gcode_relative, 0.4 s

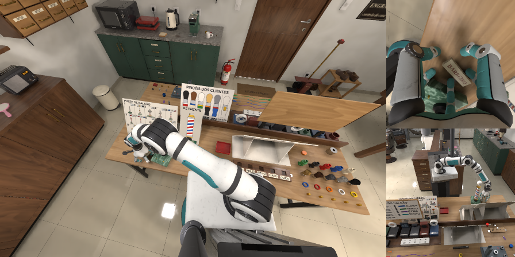R 352 562 15, -1 1 -100, 83 -56 -2, 73, tips 0 -44 147, 42 -14 147, 26 36 147, -26 36 146, -42 -14 147. Base. Camera 11 193 936, 54 2 -84, 3 -100 0

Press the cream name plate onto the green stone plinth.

G91 G1 X0.0 Y0.0 Z0.0 A0.0 B0.0 C0.0 S57.6
M100 (thumb) 0.0 7.0 -1.0
M100 (index) -8.9 2.4 -2.0
M100 (middle) -5.0 -7.5 -2.0
M100 (ring) 5.6 -7.9 -2.3
M100 (little) 9.7 2.4 -2.0
